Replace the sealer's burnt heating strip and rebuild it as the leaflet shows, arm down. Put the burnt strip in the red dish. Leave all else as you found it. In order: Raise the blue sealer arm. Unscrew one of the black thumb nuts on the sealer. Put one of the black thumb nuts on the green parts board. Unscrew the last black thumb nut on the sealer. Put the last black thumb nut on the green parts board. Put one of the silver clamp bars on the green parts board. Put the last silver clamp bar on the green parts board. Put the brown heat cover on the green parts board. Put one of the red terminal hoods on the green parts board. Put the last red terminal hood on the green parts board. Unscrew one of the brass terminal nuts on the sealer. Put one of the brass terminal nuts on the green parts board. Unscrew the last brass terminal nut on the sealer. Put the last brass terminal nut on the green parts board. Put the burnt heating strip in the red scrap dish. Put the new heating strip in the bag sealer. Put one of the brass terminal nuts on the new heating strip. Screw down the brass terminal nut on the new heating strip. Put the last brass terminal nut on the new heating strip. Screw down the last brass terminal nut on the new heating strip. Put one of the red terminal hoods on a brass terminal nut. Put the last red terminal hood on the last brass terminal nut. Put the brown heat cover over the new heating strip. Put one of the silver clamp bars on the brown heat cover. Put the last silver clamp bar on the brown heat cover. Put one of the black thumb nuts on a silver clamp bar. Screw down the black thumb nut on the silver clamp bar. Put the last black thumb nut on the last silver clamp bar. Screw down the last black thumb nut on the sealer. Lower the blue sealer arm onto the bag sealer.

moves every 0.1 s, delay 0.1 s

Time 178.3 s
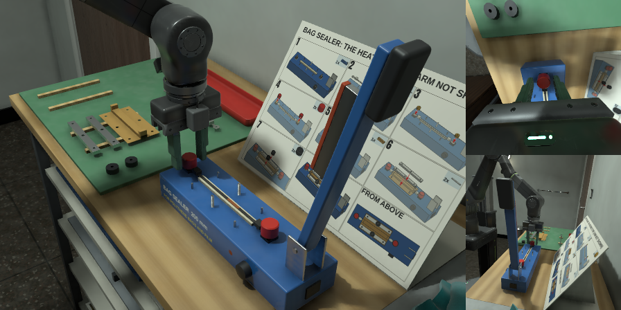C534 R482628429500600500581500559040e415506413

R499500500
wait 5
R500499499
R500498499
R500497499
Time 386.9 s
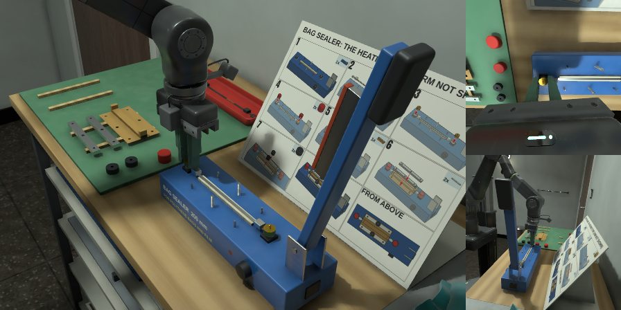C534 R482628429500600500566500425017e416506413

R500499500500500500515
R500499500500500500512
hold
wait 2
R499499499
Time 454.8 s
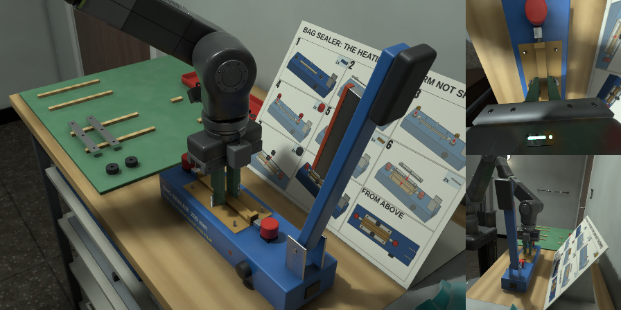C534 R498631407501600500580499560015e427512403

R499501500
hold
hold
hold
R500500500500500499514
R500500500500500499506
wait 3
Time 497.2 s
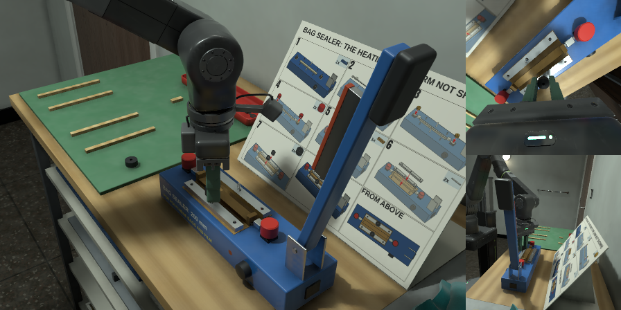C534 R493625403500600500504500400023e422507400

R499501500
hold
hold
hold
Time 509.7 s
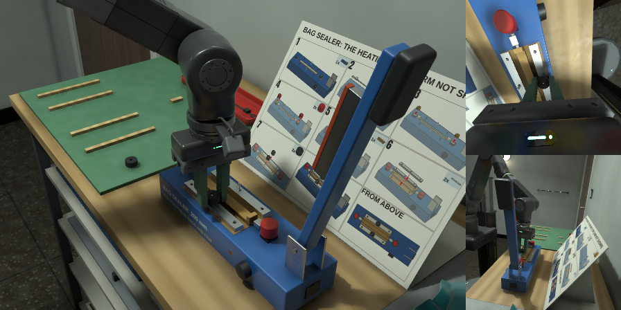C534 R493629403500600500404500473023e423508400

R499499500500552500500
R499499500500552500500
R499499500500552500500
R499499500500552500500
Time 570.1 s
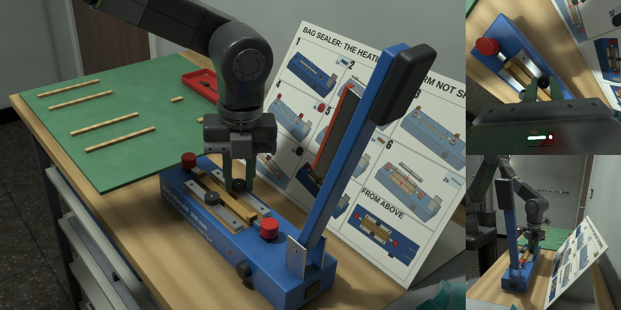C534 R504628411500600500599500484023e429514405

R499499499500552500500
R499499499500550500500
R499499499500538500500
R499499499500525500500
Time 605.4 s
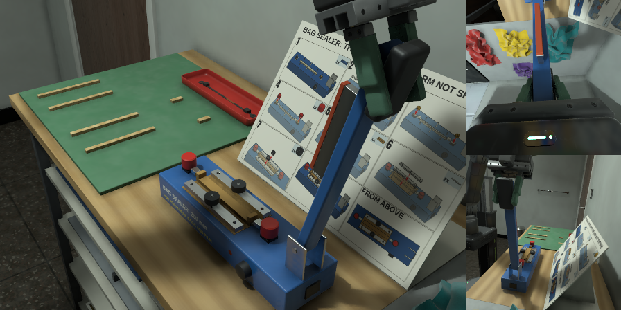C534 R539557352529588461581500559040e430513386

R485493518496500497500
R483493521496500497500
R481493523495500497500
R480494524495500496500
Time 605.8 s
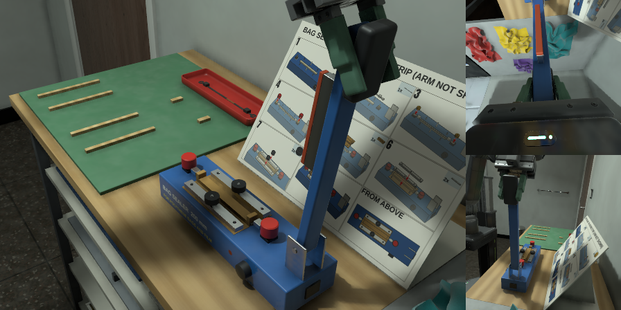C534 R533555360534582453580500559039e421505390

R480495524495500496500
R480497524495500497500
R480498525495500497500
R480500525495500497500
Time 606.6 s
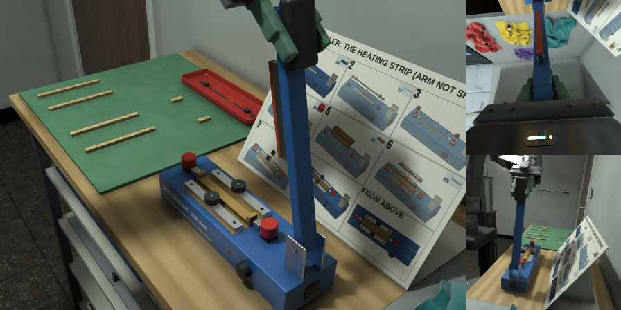C534 R519555379546563437581500559040e405497398

R480506525497499498500
R481507524497500498500
R481509524498500499500
R481511523
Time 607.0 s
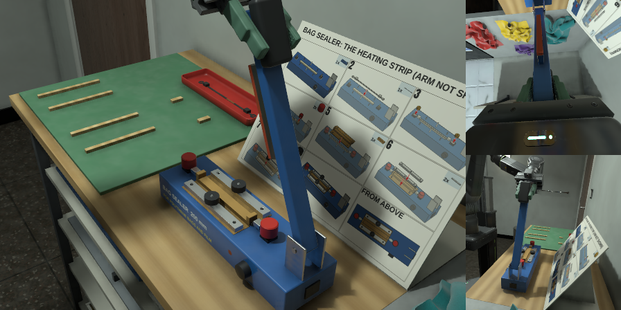C534 R513558388550553432580500559040e402495401

R481512523
R482513522
R484513519
R487512516
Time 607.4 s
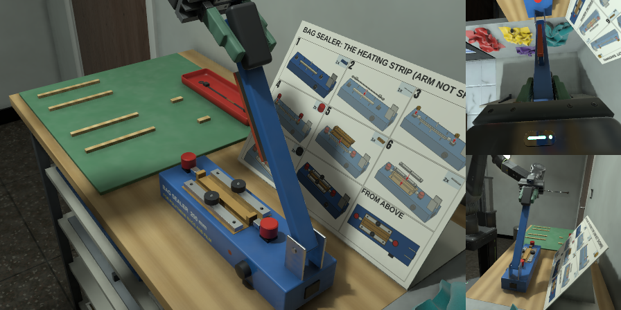C534 R507563396550553431581500559040e400495404

R490510512
R491508509
R493506507
hold
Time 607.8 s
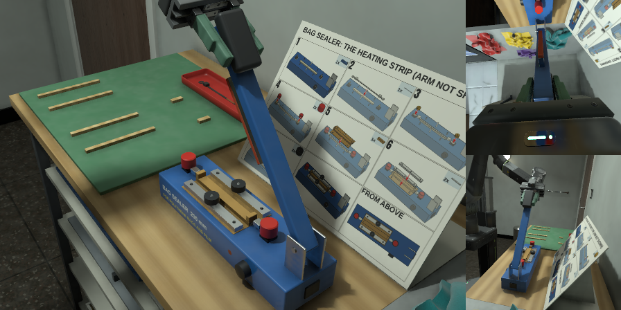C534 R504566399550553432580500559039e400495406

R497502502
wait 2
R496503503
R495504505
R493506507502500502490
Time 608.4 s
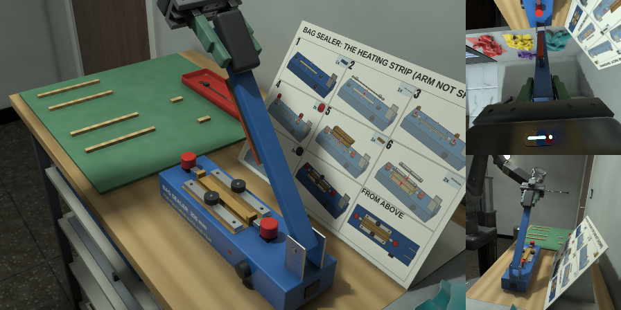C534 R503566400550554432580500559039e399495406

R491509509
R489513513
R487517515
R486520517
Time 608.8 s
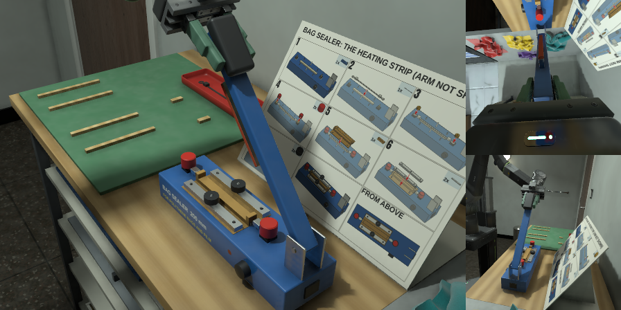C534 R501570404551551431581500559039e400496409

R485523517
R485525517
R487526516
R487527515
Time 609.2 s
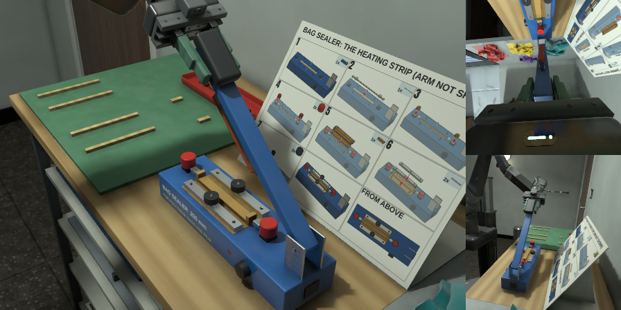C534 R496578410551551431580500559039e401498414

R488528514
R489528512
R490528511
R491528509504500502490
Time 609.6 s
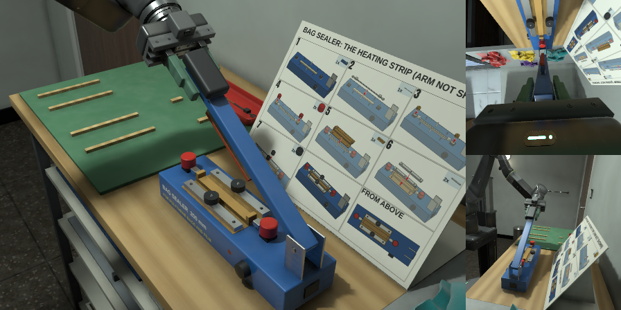C534 R491589417550553432580501560030e403501419

R492527508503500502490
R493527506502500502470
R494527505
R495526504
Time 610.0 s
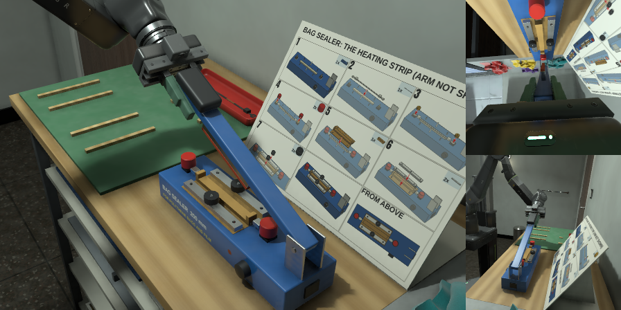C534 R488600420550553432580500559029e406505424

R496524502
R497519501504500503500
R498516500
R499512498
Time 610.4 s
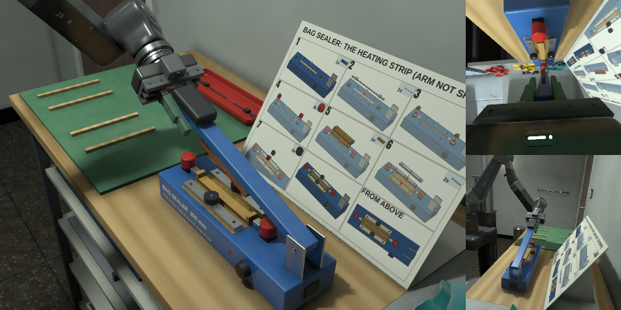C534 R487608423550553432580500559029e408509428

R499510498
hold
hold
hold
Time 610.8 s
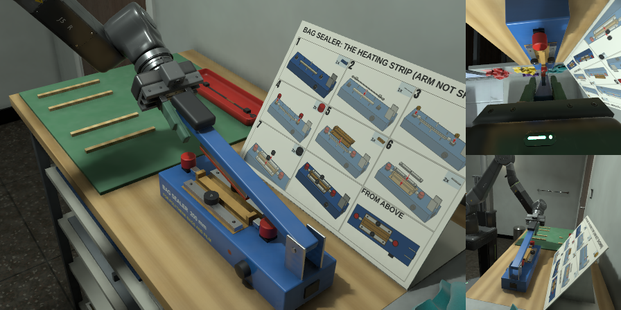C534 R486610423550554432580500559030e409509429

R500500497
R499499498502500502528
R499498499
hold
R499499498
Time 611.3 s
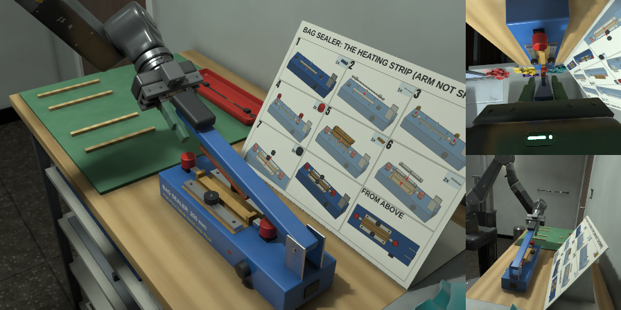C534 R486610423550555432580500559055e409509428

hold
hold
R500499499
R499496500503500502500
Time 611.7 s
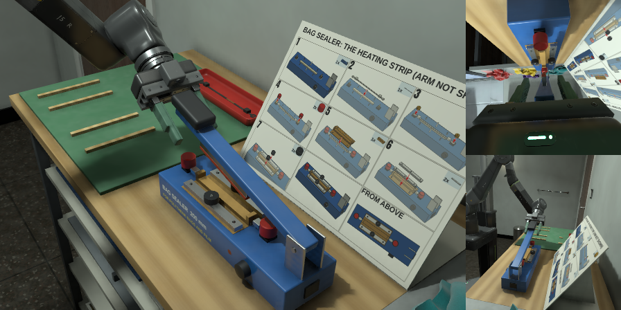C534 R486610423549556433580501559058e408509428

R499494500505500503500
R499492500506500504500
R499492500506500505500
R500492499506500505500
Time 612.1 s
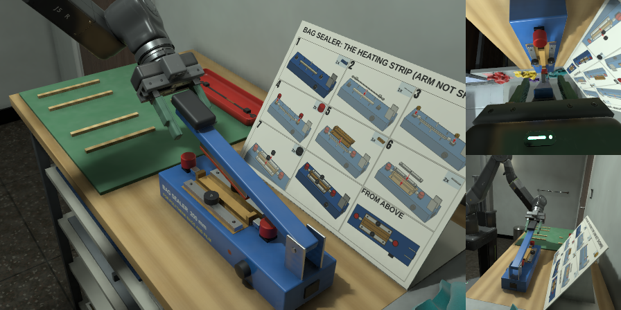C534 R486607423546564438580501560058e406505424

R501493498506500504500
R501493497506500504500
R501494497505500504500
R501495496504500503500
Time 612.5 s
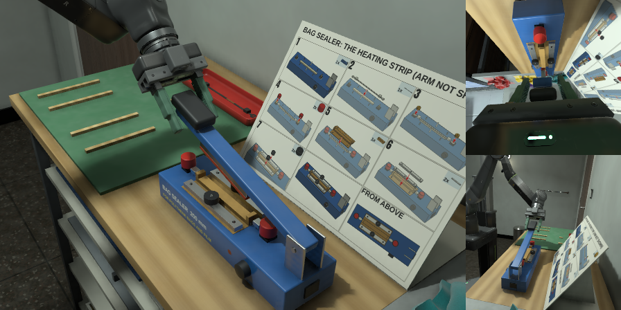C534 R487604423542571443580501560058e404502420

R501496496504500503500
hold
hold
hold
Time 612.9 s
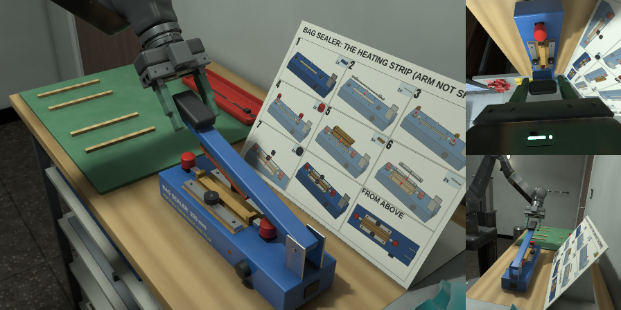C534 R487603422540574446580501560058e403501419

hold
hold
R500500498
R500500497
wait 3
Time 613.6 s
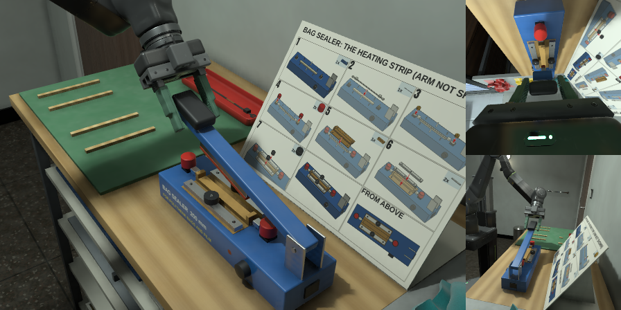C534 R487603422540574446580501560058e403501419

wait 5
R499499499500500500460
R499499500500500500460
R500500500500500500460
hold
hold
R499499499500500500460
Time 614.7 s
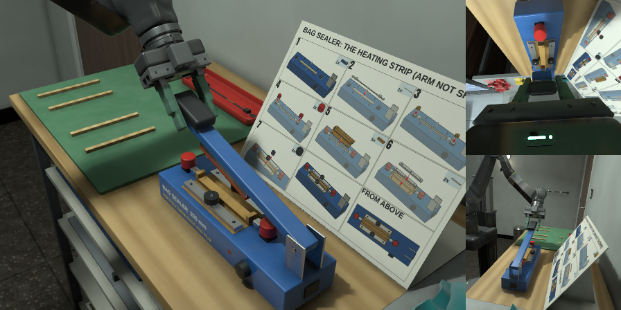C534 R487604422540574446580501560040e403501419

hold
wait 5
R499501499500500499500
R498503500499500499500
R498506500498500498500
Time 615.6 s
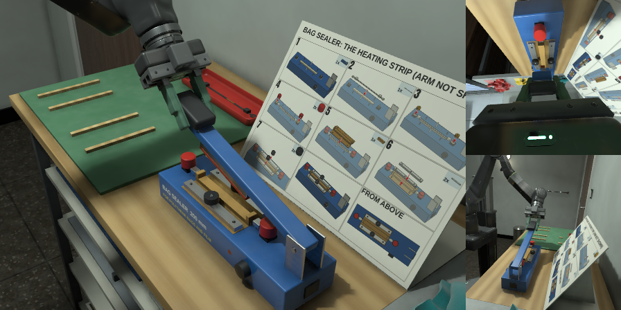C534 R487604422540574445580501560040e404502419

R498508501497500497500
R497511501496500497500
R497512501496500497500
R497513501495500497500
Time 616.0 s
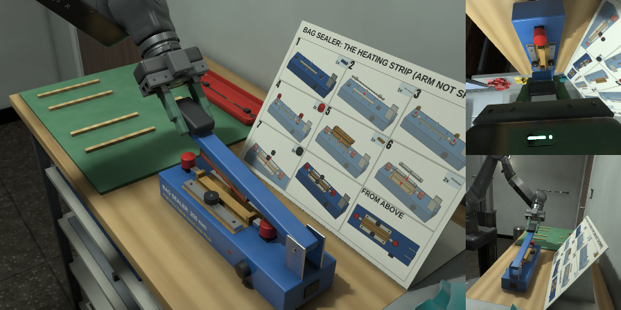C534 R487608423543569442580500559040e406505423

R497513501495500497500
R497512500496500497500
R497512500496500498500
R498511500497500498500
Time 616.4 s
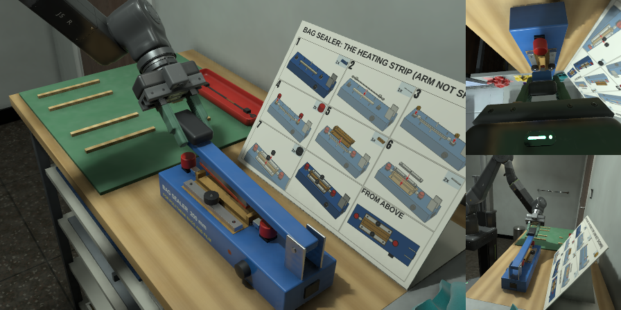C534 R486613423546562437580500559040e409509428

R498509499497500498500
R498506499498500499500
R498505499
R498504499499500500500
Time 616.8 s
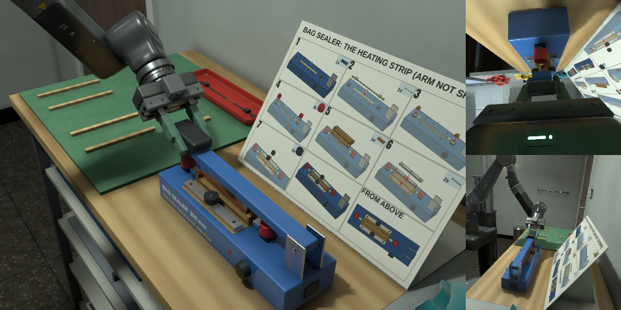C534 R486617424548558434580500559040e411512430

hold
R498501499
hold
hold
R498501499500500500500
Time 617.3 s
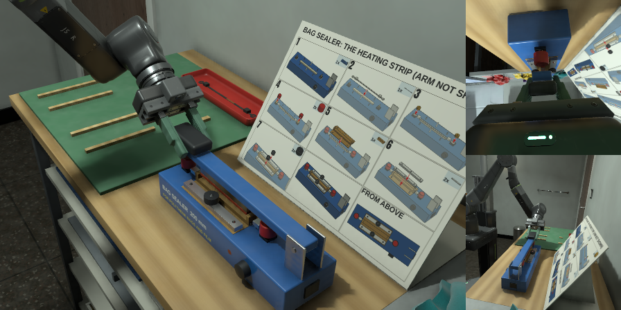C534 R486618424549557434580500559040e412512431

R498502499
hold
R499501499500500500500
hold
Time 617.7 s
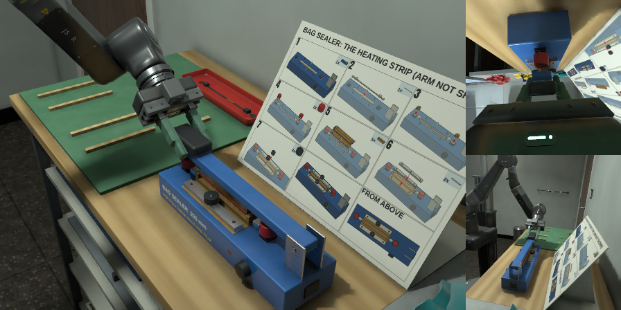C534 R486618424549556433580500559040e412513431

hold
hold
R499500499
R499501499
R499502499499500500500
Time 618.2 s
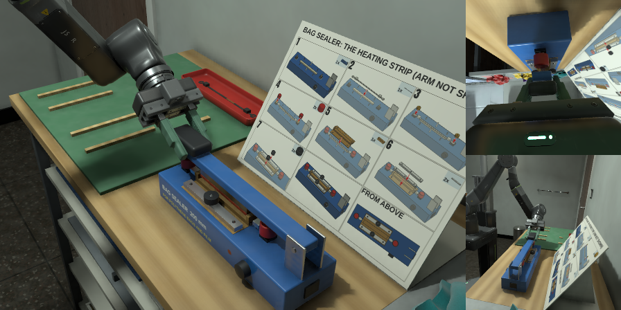C534 R486619424549556433580500560040e412513432

hold
hold
hold
R498500499
R498501499
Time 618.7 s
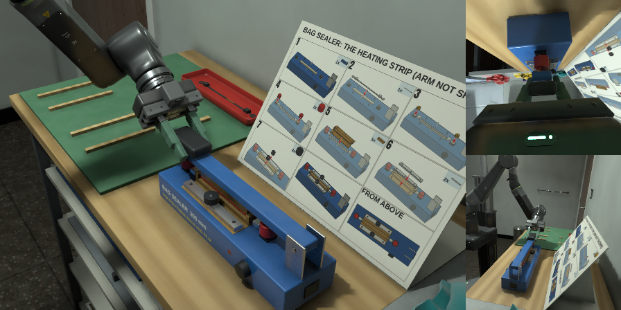C534 R486619424550555433580500560040e413514432

R499502499500500500500
hold
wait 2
R499500499500500500526
hold
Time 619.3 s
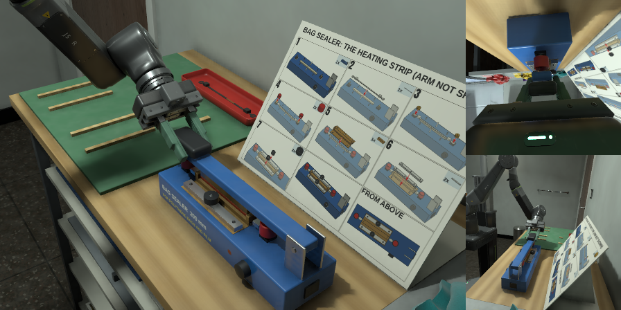C534 R486620424550554433580500560040e413514432

hold
hold
R499498499500500500509
R496493502
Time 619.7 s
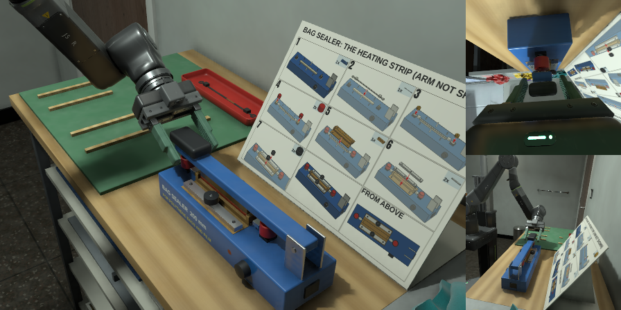C534 R486620424550554433580500560074e413514432

R493488507
R491483510
R491481511
R490477513500500501500
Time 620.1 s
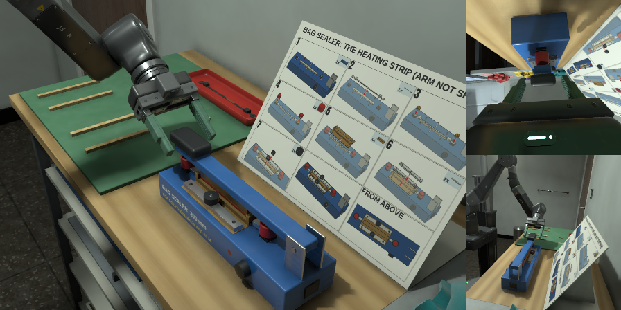C534 R483614427550554433580500560075e408511432

R488475513502500502535
R485470514505500503500
R482465514507501505500
R481462514509501507500
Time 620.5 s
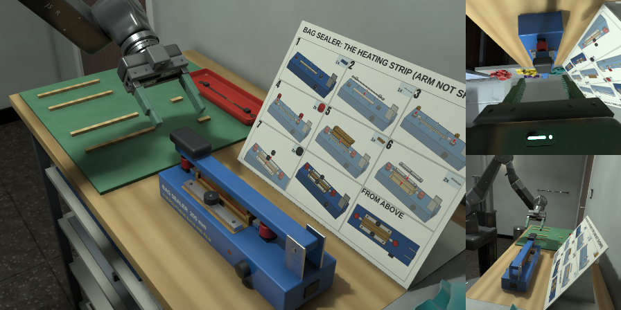C534 R477603434548559435580500560078e398503428

R482463513510500508500
R484468511510500508500
R486474509508500506500
R490481506505500504500
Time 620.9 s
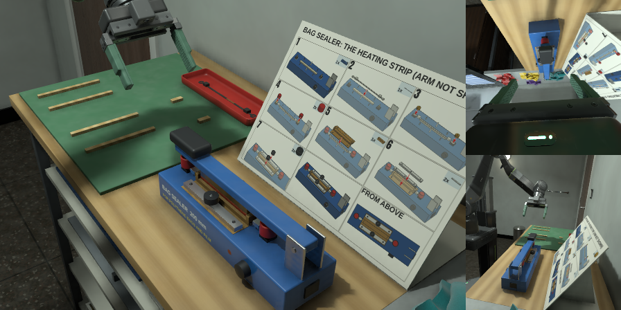C534 R470588440541573445580500560110e388496420

R493487504504500503500
R496493501
hold
R500500499
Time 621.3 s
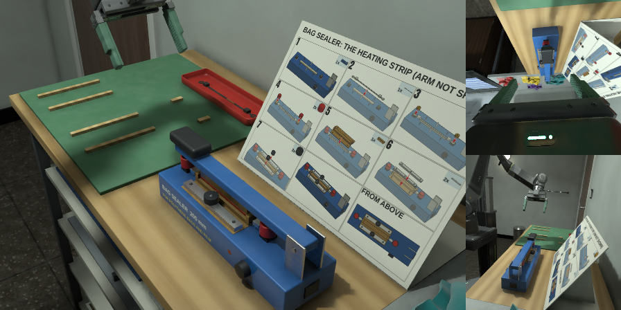C534 R468583441538576448580500560110e386494418

hold
hold
hold
hold
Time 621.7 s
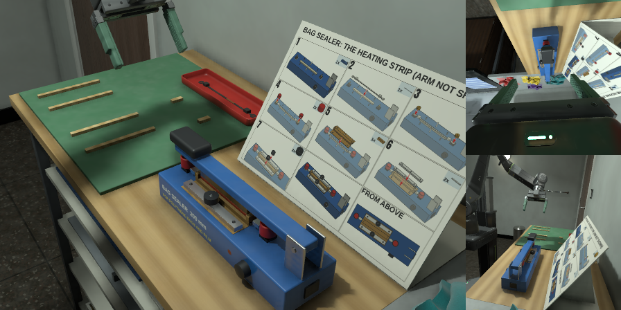C534 R468584441538576448580500560110e386494418

hold
hold
hold
hold
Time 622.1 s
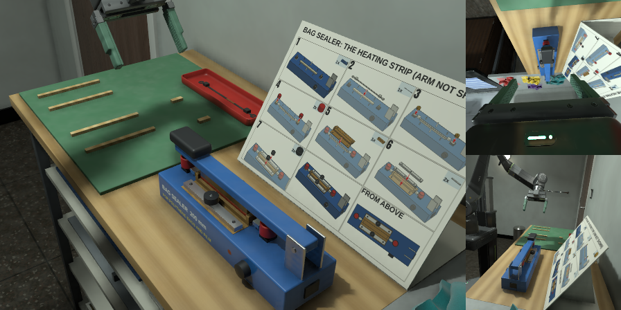C534 R468584441538576448580500560110e386494418

hold
hold
hold
hold
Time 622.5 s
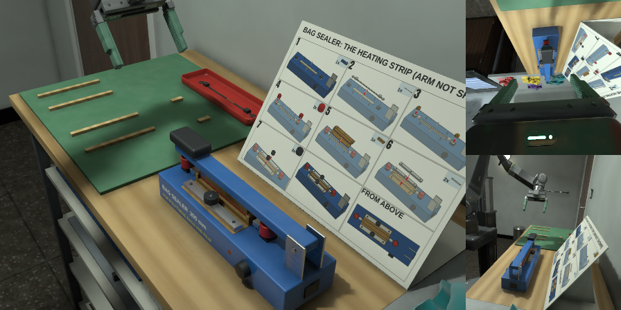C534 R468584441538576448580500560110e386494418

done
